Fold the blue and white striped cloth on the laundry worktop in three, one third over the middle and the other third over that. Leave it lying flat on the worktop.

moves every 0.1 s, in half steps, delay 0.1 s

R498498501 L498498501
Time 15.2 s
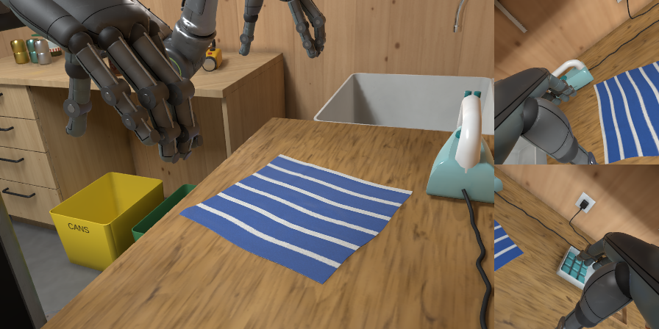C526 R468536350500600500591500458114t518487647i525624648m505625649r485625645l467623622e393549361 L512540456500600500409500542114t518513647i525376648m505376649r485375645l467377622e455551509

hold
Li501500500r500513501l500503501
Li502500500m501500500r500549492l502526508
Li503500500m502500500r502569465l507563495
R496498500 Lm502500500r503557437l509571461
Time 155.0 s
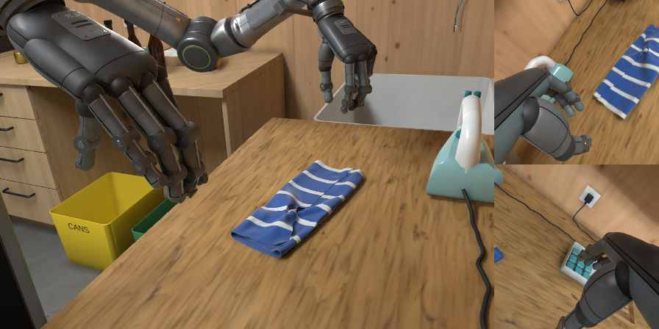C526 R468546350500600500591500458114t518487647i525624648m505625649r485625645l467623622e393559361 L543570468495600504450493587040t518473648i528415650m508415649r488452579l475453571e468546529

hold
hold
hold
hold
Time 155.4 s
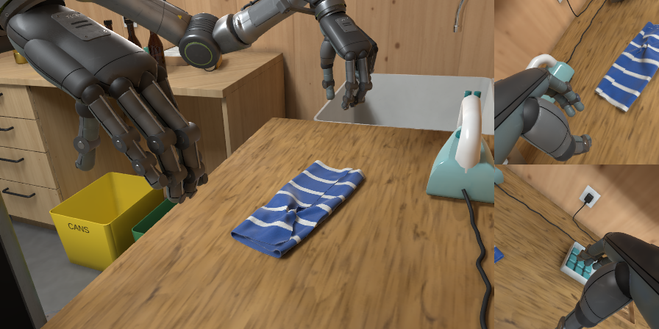C526 R468546350500600500591500458114t518487647i525624648m505625649r485625645l467623622e393559361 L544570470495600504451494587040t518473648i528415650m508415649r488452579l475453571e468546529

hold
hold
L495498498
hold
hold
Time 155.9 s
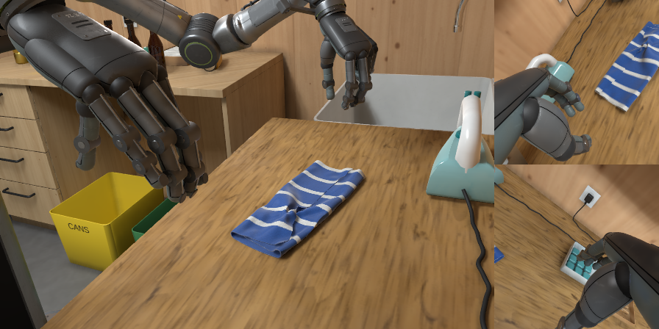C526 R468546350500600500591500458114t518487647i525624648m505625649r485625645l467623622e393559361 L543570470495600504451494587040t518473648i528415650m508415649r488452579l475453571e468546529

hold
L485504458501494502500t500497500i500503500m500501501
L471514419503486501500t500494500i500507500m500505501
L459522384503480501500t500491500i500510500m500508500
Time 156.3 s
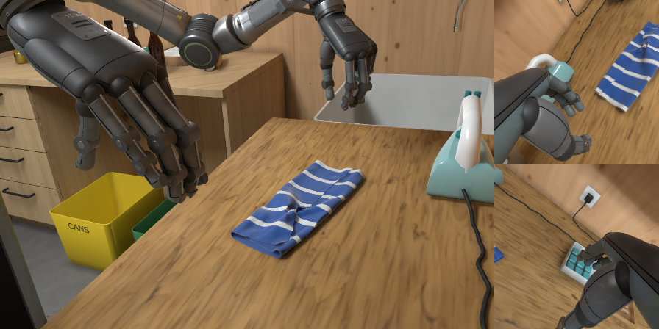C526 R468546350500600500591500458114t518487647i525624648m505625649r485625645l467623622e393559361 L543571467494600504450493586038t518472648i528417650m508416649r488452579l475453571e467548525

L454526372502478499500t500490500m500510500
L451526371502476499500t500495500i500507500m500506500
L451528375502476499500t500496500i500505500m500506500
L451530380502476499500t500499499i500502499m500502499
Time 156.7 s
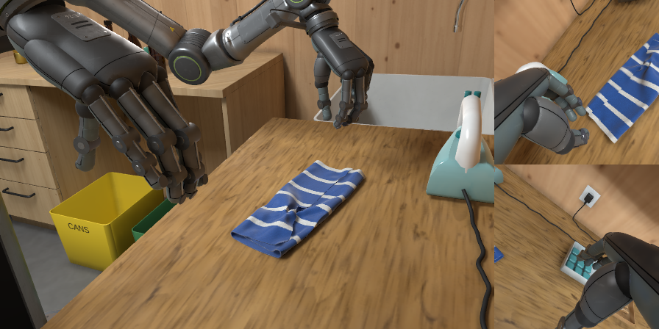C526 R468546350500600500591500458114t518487647i525624648m505625649r485625645l467623622e393559361 L536575447493600505439492579018t518462648i528427650m508426650r488452579l475453571e461555508

L450532384500476500500t500494498i499504498m500504498r500500498l500500499
L447534386500478500500t500498500i500501500m500502500r499500500l501500500
L446536388502478499500t500498500i500501500m500501500r499500500
L442538390501478497500t500495498i500503499m500502499r500499498l500500498
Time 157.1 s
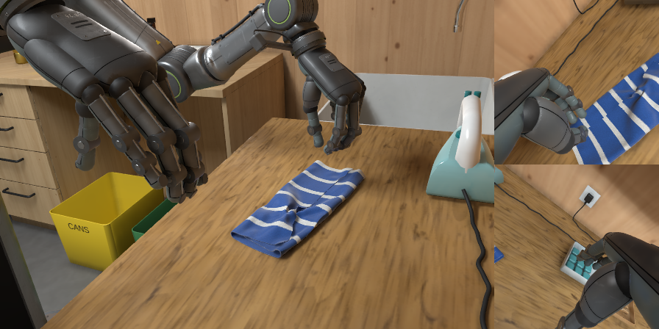C526 R468546350500600500591500458114t518487647i525624648m505625649r485625645l467623622e393559361 L528581428492600504430491570011t518459647i528430649m508430649r488452578l475453571e453559491

L443540396500478496500t500501500i500500501m500500501r501500500l499500500
L449542409500480496500t500500501i500500501m500501500l500500501
L457542427500482496500t500497499i499501499m500502499r500500499l501500499
L467542449501486497500t500501501i500499500m500499500r500500501l501500500
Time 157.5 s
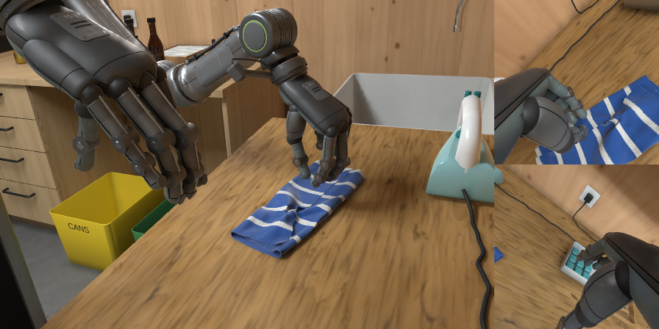C526 R468546350500600500591500458114t518487647i525624648m505625649r485625645l467623622e393559361 L520588412493600504422492561009t518458647i528431649m508431649r489452578l474453571e442562477

L476540467499490498500m500499501
L486528484l500500501
hold
L496504500
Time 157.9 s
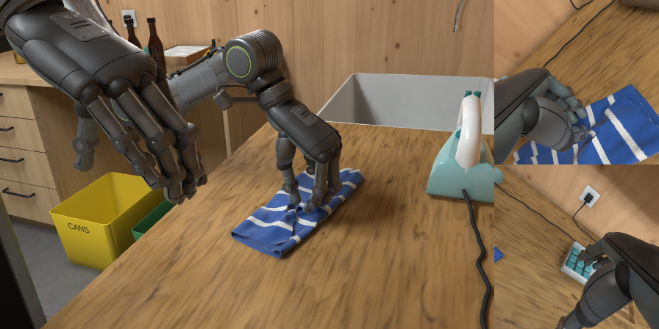C526 R468546350500600500591500458114t518487647i525624648m505625649r485625645l467623622e393559361 L516594406493600504418493557011t518459648i528430650m508430649r489452579l475453571e438563473

hold
hold
L498498501
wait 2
L499498503
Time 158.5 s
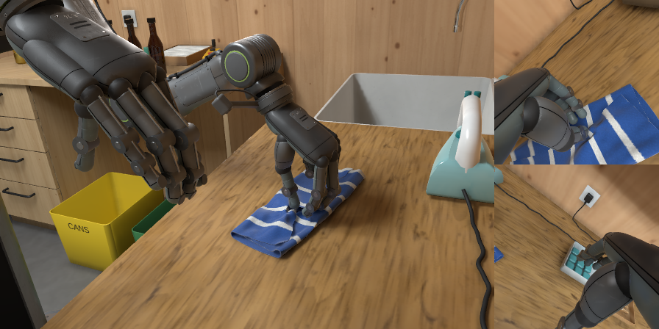C526 R468546350500600500591500458114t518487647i525624648m505625649r485625645l467623622e393559361 L516594406494600503418493557011t518459648i528430650m508430649r489452579l475453571e437564473

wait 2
L498504505t500503500i500497500m500497500
L494510507t500506500i500494500m500493500
L491516509t500509500i500491500m500491500
L490516507499500498500t500510500i500490500m500490500
L490512507t500510500i500490500m500490500
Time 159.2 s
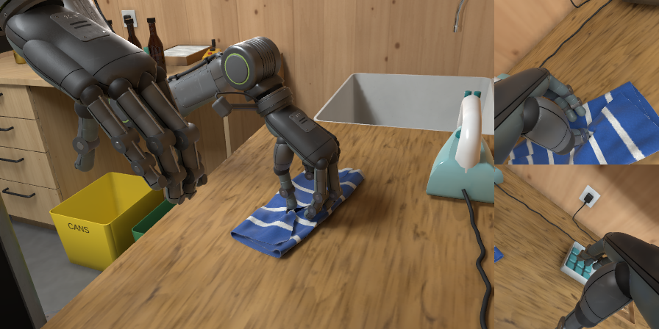C526 R468546350500600500591500458114t518487647i525624648m505625649r485625645l467623622e393559361 L516596407494600503418493557026t518466648i528422649m508422649r489452579l475453571e436565474

L488506508498500496500
L488502508
L488500508
L490500507497500499500
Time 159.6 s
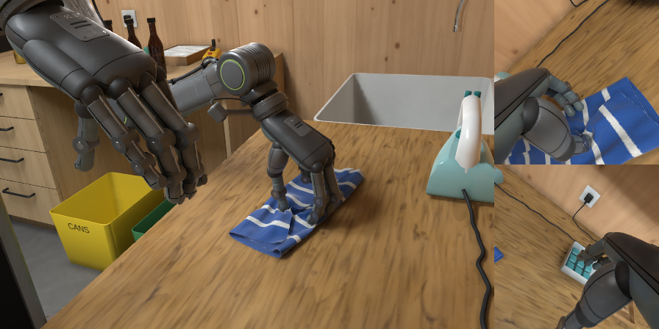C526 R468546350500600500591500458114t518487647i525624648m505625649r485625645l467623622e393559361 L514597408495600502418495557042t518474648i528414650m508414649r489452579l475453571e433567475

L491500509
L491500509
L493500508
L494500505
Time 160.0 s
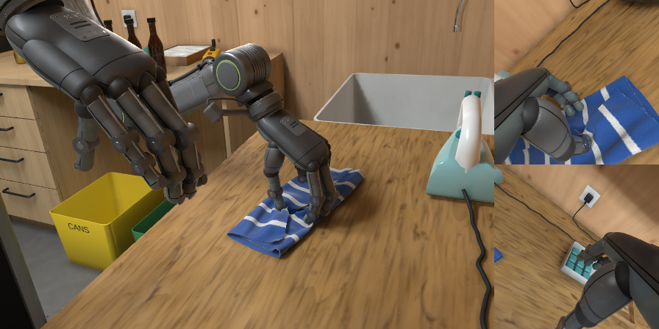C526 R468546350500600500591500458114t518487647i525624648m505625649r485625645l467623622e393559361 L513598409495600501418496557042t518474648i528414650m508414649r489452579l475453571e432568476

hold
hold
Li500501499m500501500
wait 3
L494494505490500487500t500498500i500500501m500502500
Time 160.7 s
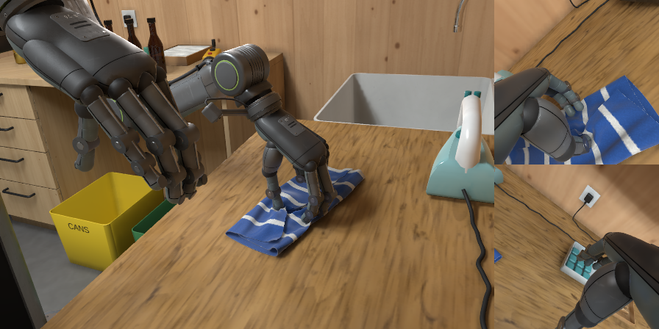C526 R468546350500600500591500458114t518487647i525624648m505625649r485625645l467623622e393559361 L512598409495600501418496557042t518474648i528415649m508414649r489452579l475453571e432569476

L489492510480498476500t500495500i500503501m500505500
L485490511480498476500t500495500i500504500m500505500
L487492510t500495500i500506500m500505500
L488494508492500493500t500495500i500506500m500505500
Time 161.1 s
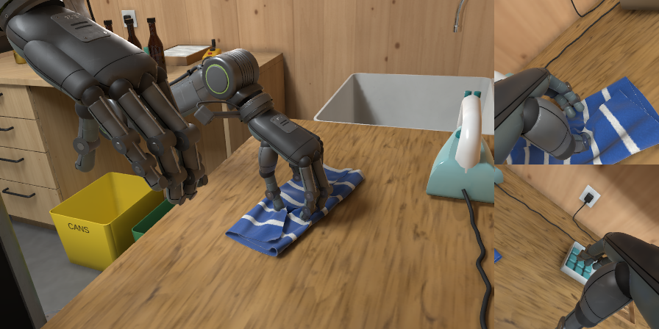C526 R468546350500600500591500458114t518487647i525624648m505625649r485625645l467623622e393559361 L512597410505600493418508556033t518470648i528418649m508419649r489452579l475453571e424574478

L492498506t500496500i500505500m500505500
L492500506496500500500t500495500i500506500m500505500
L491500509496500500500t500496500i500505500m500505500
L489498510t500496500i500505500m500505500
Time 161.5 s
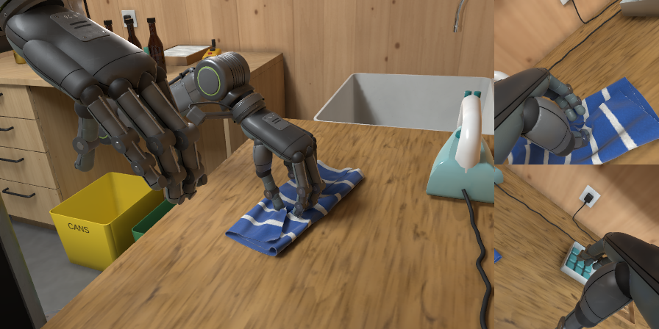C526 R468546350500600500591500458114t518487647i525624648m505625649r485625645l467623622e393559361 L510597410507599490418511556021t518464648i528425649m508425649r489452579l475453571e422575480

L489498510496500497500t500495500i500506500m500505500
L490498507496500497500t500495500i500506500m500505500
L490500507496500495500t500495500i500506500m500505500
L491500509494500496500t500495500i500506500m500505500
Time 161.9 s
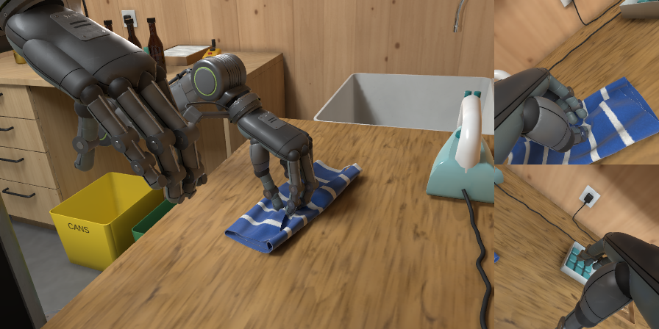C526 R468546350500600500591500458114t518487647i525624648m505625649r485625645l467623622e393559361 L509597412508599488418513556008t518458648i528432650m508432649r489452579l475453571e419577481

L491500509494500496500t500495500i500506500m500506500
L491498509t500495500i500507500m500506500
Lt500495500i500507499m500506500
Lt500494500m500506500
